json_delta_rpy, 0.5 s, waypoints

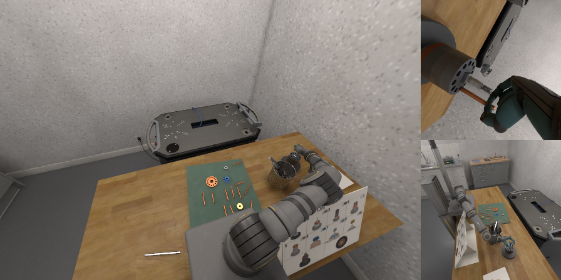R 409 -586 158, 50 -79 -37, 85 53 2, 0, tips 15 30 91, 16 45 92, 6 37 55. Base. Camera 17 133 816, 67 -21 -71, -30 -95 0

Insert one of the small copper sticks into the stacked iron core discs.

{"arm": {"position": {"x": 0.0, "y": 0.0, "z": -6.0}, "rotation": {"roll": 0.7, "pitch": 0.3, "yaw": 0.0}, "thumb": {"thumb_x": 1.1, "thumb_y": 2.9, "thumb_z": -1.2}, "index": {"index_x": -0.5, "index_y": -2.4, "index_z": -1.0}, "middle": {"middle_x": 0.0, "middle_y": 0.0, "middle_z": -0.1}}, "base": {"forward": 0.3, "left": 0.0, "turn_left": 0.0}}
